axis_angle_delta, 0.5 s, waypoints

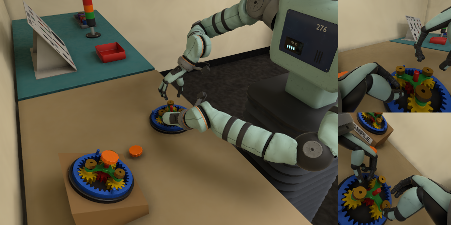R 395 -247 88, 1 0 -100, 99 -16 1, 35, tips 12 16 104, 18 63 105, 3 64 105. L 433 -172 37, -33 -60 -72, -88 48 0, 2, tips 13 -29 105, 13 -50 105, 5 -36 62. Base. Camera 765 490 620, -35 -72 -60, -90 44 0

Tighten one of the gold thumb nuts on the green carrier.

right position: 0.0 0.0 0.0; gripper: 3.5; thumb: 0.0 0.0 0.0; index: 0.1 0.0 0.0; middle: 0.0 0.0 0.0
left position: -0.4 -0.5 -0.1; rotation: 0.08 -0.18 0.98 2.8; gripper: 0.0; thumb: 0.0 -0.1 0.0; index: 0.0 0.1 0.0; middle: 0.1 -0.1 0.1
base: 0.0 0.0 0.0
